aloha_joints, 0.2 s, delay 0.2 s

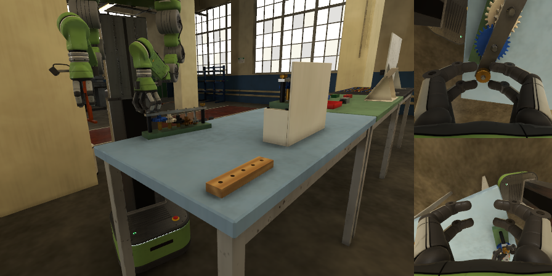R joints 12 -36 88 62 117 152 -68, 422 -268 1021, 0 1 -100, -99 12 0, 35, tips 18 -26 130, 18 25 131, -18 25 131, -18 -25 131. L joints -40 -22 62 73 119 149 4, 364 -41 966, 0 0 -100, 91 42 0, 18, tips 19 17 131, 18 -17 130, -18 -17 130, -18 17 130. Torso joints 805. Base. Camera 1320 -308 1118, -83 48 -27, 51 86 -3
[-0.704, -0.377, 1.084, 1.269, 2.072, 2.601, 0.069, 0.14, 0.019, 0.017, 0.131, 0.018, -0.017, 0.130, -0.018, -0.017, 0.130, -0.018, 0.017, 0.130, 0.206, -0.631, 1.538, 1.088, 2.036, 2.657, -1.195, 0.28, 0.018, -0.026, 0.130, 0.018, 0.025, 0.131, -0.018, 0.025, 0.131, -0.018, -0.025, 0.131, 0.805, 0.000, 0.000, 0.000]

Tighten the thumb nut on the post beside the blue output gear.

[-0.700, -0.339, 1.008, 1.329, 2.034, 2.651, 0.583, 0.15, 0.019, 0.017, 0.131, 0.018, -0.017, 0.130, -0.018, -0.018, 0.131, -0.018, 0.017, 0.130, 0.206, -0.629, 1.531, 1.091, 2.040, 2.654, -1.191, 0.28, 0.018, -0.026, 0.130, 0.018, 0.025, 0.130, -0.018, 0.026, 0.131, -0.018, -0.025, 0.131, 0.807, 0.000, 0.000, 0.000]
